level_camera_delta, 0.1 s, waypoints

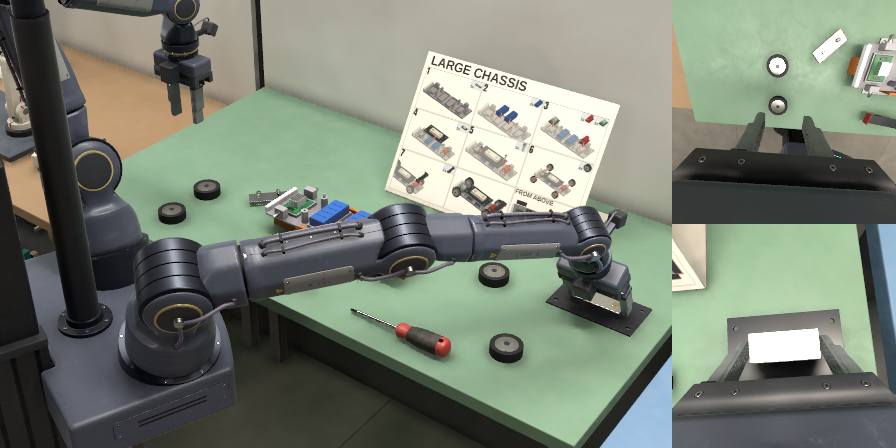R 449 1079 1423, 30 87 39, 79 0 -61, 92. L -298 883 1770, 0 100 0, 79 0 -62, 48. Base. Camera 1101, -1 54 84, 100 1 0

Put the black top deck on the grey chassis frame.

R500500500500498500490 L500500500 B500500500
